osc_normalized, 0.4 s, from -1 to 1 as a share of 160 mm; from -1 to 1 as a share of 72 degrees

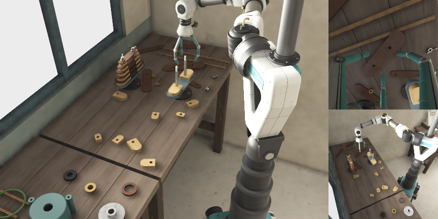R 112 -776 60, 0 0 -100, -9 100 0, 95, tips 0 -54 200, 46 27 200, -47 27 200. Base. Camera 481 841 1051, -12 -77 -63, -98 17 -3

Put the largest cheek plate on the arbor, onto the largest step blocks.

[-0.073, 0.028, -0.220, 0.002, 0.000, -0.125, -0.09, 0.000, 0.000, 0.000, 0.000, 0.000, 0.000, 0.000, 0.000, 0.000, 0.000, 0.000, 0.000]
